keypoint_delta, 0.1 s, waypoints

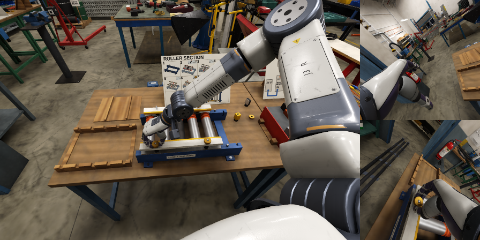R -98 520 364, 0 100 0, -100 0 3, 23, tips 15 28 124, 24 66 125, 6 66 125, -10 43 56, -22 42 51. L -530 170 88, -19 91 38, 41 42 -81, 96, tips 15 12 123, 21 -106 124, 4 -106 125, -13 -107 122, -28 -104 102. Base. Camera 654, 0 72 69, 100 0 0

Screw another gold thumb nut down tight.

R499501499484500494516500507t502516495i499493498m500494498r500500500l501499500 L501499501500500500500501500 B500500500
